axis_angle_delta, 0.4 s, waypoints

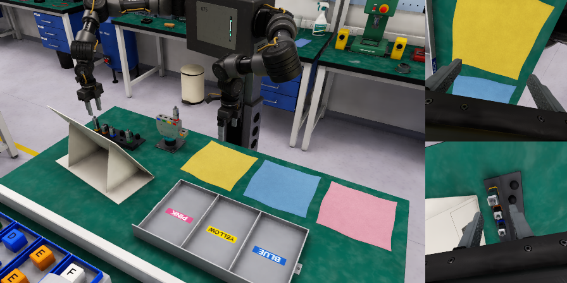R 557 -376 143, 0 1 -100, -98 -18 0, 44. L 351 236 183, 0 0 -100, -98 -18 0, 110. Base. Camera 1250 853 924, -64 -49 -59, -62 79 1

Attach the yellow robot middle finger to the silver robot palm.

right position: 0.6 -0.9 -6.1; rotation: -0.61 -0.79 0.04 0.5; gripper: 4.7
left position: 0.0 0.0 0.0
